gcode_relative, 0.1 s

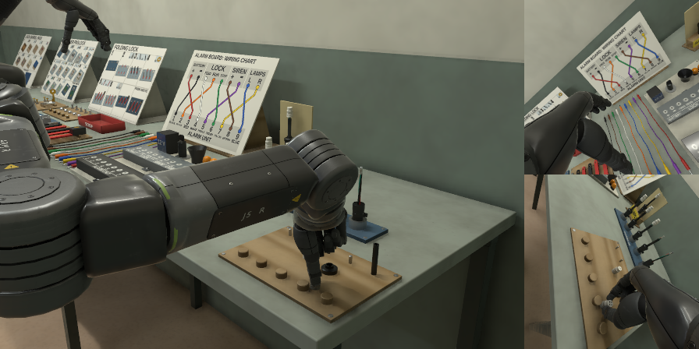R 367 -520 831, 10 -10 -99, 69 73 0, 2, tips 15 34 124, 16 59 125, 7 44 68, -10 40 60, -21 39 55. L 438 361 1105, 0 0 -100, -100 0 0, 96, tips 15 12 123, 21 -106 124, 4 -106 125, -13 -107 122, -28 -104 102. Base. Camera -113 -926 1197, 64 70 -32, 74 -68 0

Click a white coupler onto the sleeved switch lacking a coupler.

T1 G91 G1 X-0.3 Y0.1 Z4.5 A0.0 B0.0 C0.0 S0.0
T1 M100 (middle) 0.0 0.0 -0.9
T1 M100 (ring) 0.1 0.4 -1.6
